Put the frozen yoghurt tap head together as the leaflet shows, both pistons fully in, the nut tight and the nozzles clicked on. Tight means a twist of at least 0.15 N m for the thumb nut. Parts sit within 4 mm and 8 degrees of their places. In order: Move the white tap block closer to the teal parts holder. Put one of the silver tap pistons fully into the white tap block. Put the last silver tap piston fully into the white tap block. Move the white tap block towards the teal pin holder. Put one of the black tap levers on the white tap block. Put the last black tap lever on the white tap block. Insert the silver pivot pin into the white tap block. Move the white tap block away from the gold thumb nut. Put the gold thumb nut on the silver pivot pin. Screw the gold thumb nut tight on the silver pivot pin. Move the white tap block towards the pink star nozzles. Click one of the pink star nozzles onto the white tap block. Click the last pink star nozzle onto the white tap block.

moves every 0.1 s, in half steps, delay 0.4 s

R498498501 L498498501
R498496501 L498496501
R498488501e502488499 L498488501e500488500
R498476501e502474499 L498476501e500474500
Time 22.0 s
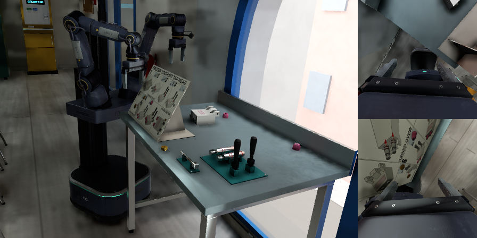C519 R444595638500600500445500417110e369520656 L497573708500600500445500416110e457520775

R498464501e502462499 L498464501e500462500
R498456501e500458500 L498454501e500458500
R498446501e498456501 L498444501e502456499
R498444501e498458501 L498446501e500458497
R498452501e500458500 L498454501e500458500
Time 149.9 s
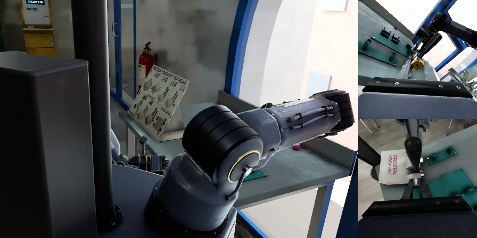C519 R543626492439579493490500599021e589551424 L514625490599500511508433426035e415559499

L500500497409500489500
L500500497430500492465
L500500497465500496500
hold
L499498498
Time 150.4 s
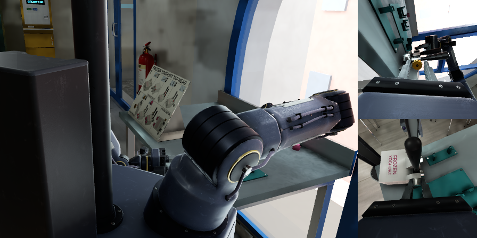C519 R543626492439579493490500599021e589551424 L514625490599500511500400493035e413561499

hold
hold
hold
hold
hold
hold
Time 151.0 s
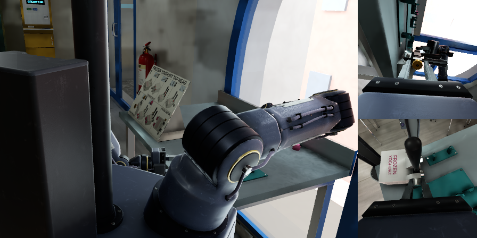C519 R543626492439579493490500599021e589551424 L514625489599500511499400509028e413561499

hold
hold
L499500498510500502500
L499500498520500501500
L500498497524500503500
L499498498494500500500
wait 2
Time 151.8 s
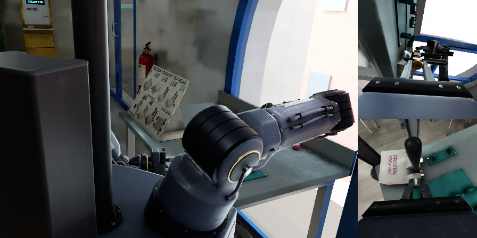C519 R543626492439579493490500599021e589551424 L514625490599499512499400501027e413561499

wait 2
L499498498508500501500
L497498500517500501500
L497498500523500502500
L497498500524500503500
L499498498524500503500
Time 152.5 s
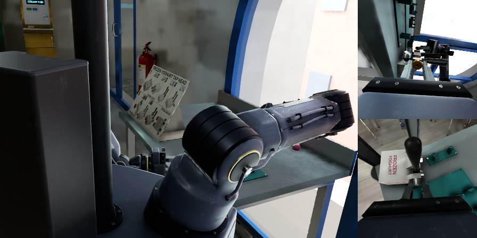C519 R543626492439579493490500599021e589551424 L514625489599500511499400504027e413561499

L497498497523500502500
L497498497517500501500
L499498498
hold
hold
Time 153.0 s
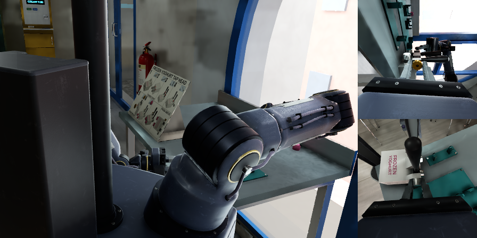C519 R543626492439579493490500599021e589551424 L514624490599500511501401484027e413561499

R499498498500500500515 L499498498500500500514
R499498498500500500513 L499498498500500500513
hold
hold
hold
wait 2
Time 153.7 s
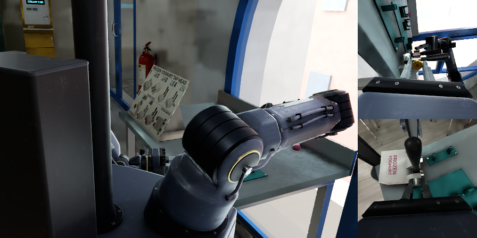C519 R542626492439579493490500599021e589551424 L514624490599500511502402481040e413561499

hold
R507490499 L486498496
R518472500 L465498493
R524456498500506500540 L447492493498498504506
R522448492500516500540 L438478495496496514500
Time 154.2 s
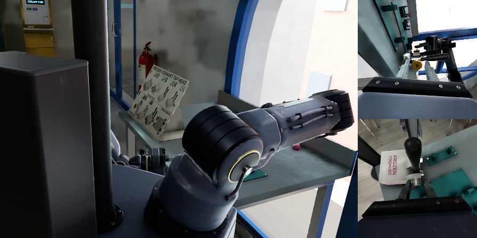C519 R543626492439579493489501599034e589551424 L513624490599500511502402481040e413561499

R504456483499536498540 L443454502491494526500
R479474473499560496540 L454430505487492540500
R465490462498576494540 L460412506482490550500
R459496456497580497539 L462410501481488551500
R463498458497576497500 L462420501482488547500
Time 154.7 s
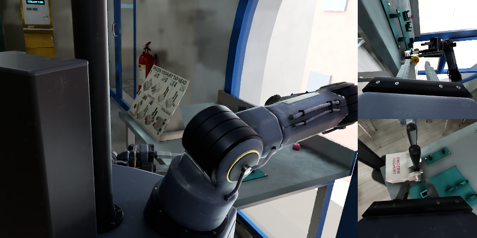C519 R546616491439579505509501600064e593543417 L500618490598514515516402486046e404547497

R469496461497568497500 L464428502486492541500
R474494467499558498500 L467438502487494537500
R478492471499552498500 L470446502489494533500
R482492476499542498500 L474456504491492526500
R484494482499534498500 L478466505493494522500
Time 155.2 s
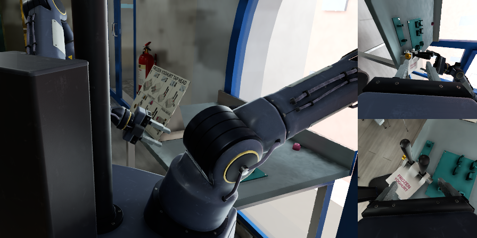C519 R537615481456582537566502575110e591518405 L491598490583553518554416503046e405498475

R487496482499530498500 L481466503493494519500
R489496481499530498500 L482466500493494519500
R489496481499530498500 L480464499491496521500
R488500484499530498500 L476458500491496523500
R488504484499530498500e437484531 L473452502489494528500
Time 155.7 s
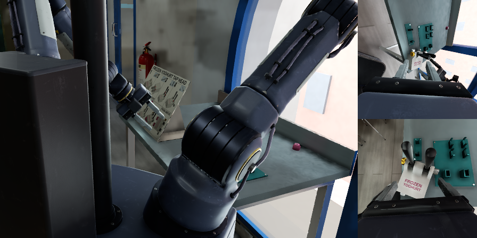C519 R533614475475583550591502542110e569497414 L484586492565574517573433513046e407481454

R489506481497530497500e437490531 L471448504488492529500
R491512487499526496500 L467444505489492533500
R493524495500516497500 L457428505485490544500
R496526501500508500500 L450418506482488550500
R500516503 L451416508484488548500
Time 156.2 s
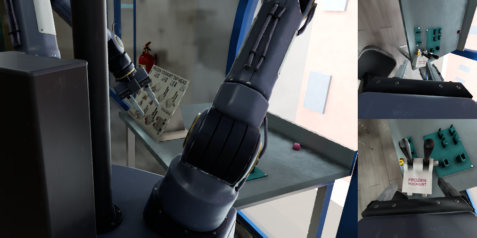C519 R530615470491584554599501516110e551490421 L477574492545588512586453522046e411474438

L460428503486490541500
R499498498 L470446496489494530500
L482466494493496519500
L492486494495498510500
L498498494
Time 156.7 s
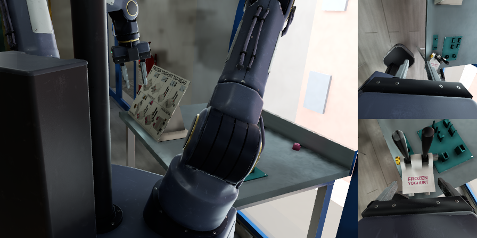C519 R529619471494584554600500510110e547494428 L466555495509600503594490534046e412473435

hold
L500500497
hold
hold
hold
